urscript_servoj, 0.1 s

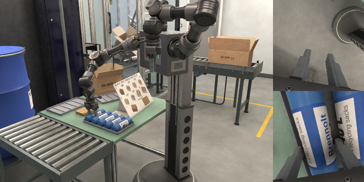R joints 68 29 -109 74 -62 -8 112, 495 -289 38, -9 -4 -99, -41 91 0, 62. L joints 155 53 -126 132 -81 39 -65, 361 366 529, 0 0 -100, -70 -71 0, 30. Torso joints 885. Base. Camera 1013 1396 826, -45 -83 -32, -88 48 -2
servoj([1.1902, 0.5055, -1.8996, 1.2879, -1.0813, -0.1424, 1.9480]) # right
rq_move(112) # right
servoj([2.6991, 0.9262, -2.2045, 2.2977, -1.4223, 0.6747, -1.1378]) # left
rq_move(185) # left
set_torso([0.885])
set_base([0.000, 0.000, 0.0000])

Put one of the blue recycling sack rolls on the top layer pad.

servoj([1.1909, 0.5051, -1.9011, 1.2888, -1.0809, -0.1431, 1.9411]) # right
rq_move(204) # right
set_base([0.000, 0.000, 0.0001])
